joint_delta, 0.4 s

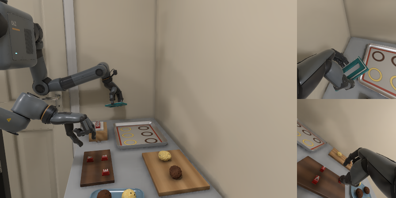R joints -11 74 -53 123 -50 -47 110, 410 -241 125, 42 -3 -91, 91 6 42, 19, tips 17 22 124, 26 70 125, 6 44 75, -13 40 66. L joints -2 13 -4 114 4 -91 68, 494 292 134, 1 -43 -90, -55 -76 35, 52, tips 17 -12 124, 27 -80 124, 6 -80 124, -13 -41 58. Torso joints 845. Camera 548 -963 418, 11 97 -20, 99 -11 1

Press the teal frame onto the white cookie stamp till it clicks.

R500500500500500500500501t500499500i500500500m500500499r500500500 L367527444642543614344485t500494500i500504499m500503499r500500500
